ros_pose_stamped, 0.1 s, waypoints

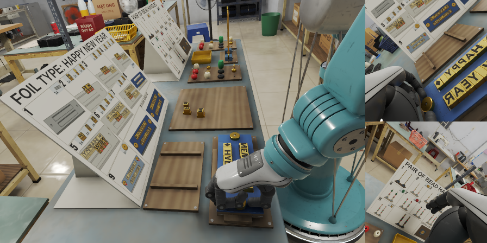R 464 -89 320, 0 0 -100, 100 0 0, 96, tips 15 -12 123, 21 106 124, 4 106 125. L 214 572 13, 0 0 -100, -96 -28 0, 16, tips 17 -25 106, 18 -69 108, 7 -43 74. Base. Camera 170 821 379, 38 -73 -56, -92 -38 -13
right_pose: {position: {x: 0.4639, y: -0.0891, z: 0.3199}, orientation: {x: -0.707, y: -0.707, z: 0.000, w: 0.000}}
right_gripper: {position: 0.0960}
right_thumb: {thumb_x: 0.0150, thumb_y: -0.0119, thumb_z: 0.1231}
right_index: {index_x: 0.0212, index_y: 0.1056, index_z: 0.1243}
right_middle: {middle_x: 0.0040, middle_y: 0.1062, middle_z: 0.1253}
left_pose: {position: {x: 0.2144, y: 0.5721, z: 0.0126}, orientation: {x: 0.801, y: -0.598, z: -0.001, w: 0.001}}
left_gripper: {position: 0.0157}
left_thumb: {thumb_x: 0.0171, thumb_y: -0.0252, thumb_z: 0.1064}
left_index: {index_x: 0.0183, index_y: -0.0686, index_z: 0.1079}
left_middle: {middle_x: 0.0065, middle_y: -0.0431, middle_z: 0.0739}
base: {forward: 0.0000, left: 0.0000, turn_left: 0.000}

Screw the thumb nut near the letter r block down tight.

left_pose: {position: {x: 0.2146, y: 0.5721, z: 0.0127}, orientation: {x: 0.856, y: -0.517, z: -0.001, w: 0.001}}
left_gripper: {position: 0.0159}
left_thumb: {thumb_x: 0.0174, thumb_y: -0.0252, thumb_z: 0.1065}
left_index: {index_x: 0.0176, index_y: -0.0686, index_z: 0.1079}
left_middle: {middle_x: 0.0065, middle_y: -0.0432, middle_z: 0.0741}
base: {forward: -0.0002, left: -0.0002, turn_left: 0.000}
